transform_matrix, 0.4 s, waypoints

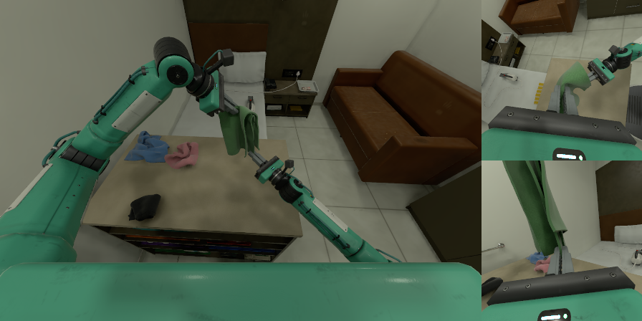R 574 -47 1020, 72 67 17, 68 -74 0, 3. L 578 22 1225, 38 -55 -74, -90 -5 -43, 8. Base. Head 0 50. Camera 132 0 1505, 64 0 -77, 0 -100 0
right matrix: -0.127 0.678 0.724 0.574 -0.119 -0.735 0.667 -0.047 0.985 -0.002 0.174 1.020; gripper: 0.003
left matrix: -0.195 -0.903 0.383 0.578 -0.833 -0.054 -0.551 0.022 0.518 -0.426 -0.741 1.225; gripper: 0.008
base: 0.000 0.000 0.000
head: 0.000 0.872

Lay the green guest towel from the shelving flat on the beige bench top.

right matrix: -0.083 0.611 0.788 0.573 -0.076 -0.792 0.606 -0.059 0.994 -0.009 0.112 1.042; gripper: 0.000
left matrix: -0.207 -0.912 0.355 0.578 -0.827 -0.030 -0.561 0.028 0.522 -0.410 -0.748 1.209; gripper: 0.005
